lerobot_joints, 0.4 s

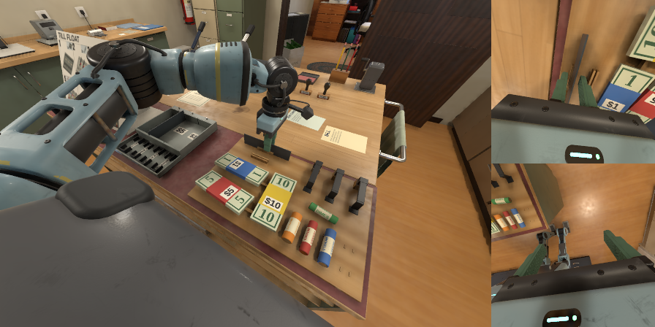R joints 25 127 36 126 137 -89 49, 322 -288 257, 0 0 -100, 0 -100 0, 110. L joints 128 33 -101 87 -82 85 -36, 567 183 45, 0 0 -100, -100 -1 0, 22. Torso joints 384. Base. Head 32 49. Camera 189 41 404, 56 35 -75, 52 -85 0
{"right_j1.pos": 25.0, "right_j2.pos": 126.8, "right_j3.pos": 36.3, "right_j4.pos": 126.0, "right_j5.pos": 137.0, "right_j6.pos": -89.3, "right_j7.pos": 49.3, "right_grip.pos": 100, "left_j1.pos": 127.8, "left_j2.pos": 33.3, "left_j3.pos": -100.7, "left_j4.pos": 87.5, "left_j5.pos": -81.9, "left_j6.pos": 84.7, "left_j7.pos": -36.5, "left_grip.pos": 20, "t1.pos": 384.3, "forward.pos": 0.0, "left.pos": 0.0, "turn_left.pos": 0.0, "pan.pos": 31.6, "tilt.pos": 48.7}

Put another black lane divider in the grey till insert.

{"right_j1.pos": 25.0, "right_j2.pos": 126.8, "right_j3.pos": 36.3, "right_j4.pos": 126.0, "right_j5.pos": 137.0, "right_j6.pos": -89.4, "right_j7.pos": 49.3, "right_grip.pos": 100, "left_j1.pos": 127.2, "left_j2.pos": 33.4, "left_j3.pos": -100.9, "left_j4.pos": 87.6, "left_j5.pos": -82.4, "left_j6.pos": 84.1, "left_j7.pos": -36.4, "left_grip.pos": 0, "t1.pos": 384.3, "forward.pos": 0.0, "left.pos": 0.0, "turn_left.pos": 0.0, "pan.pos": 31.5, "tilt.pos": 48.7}
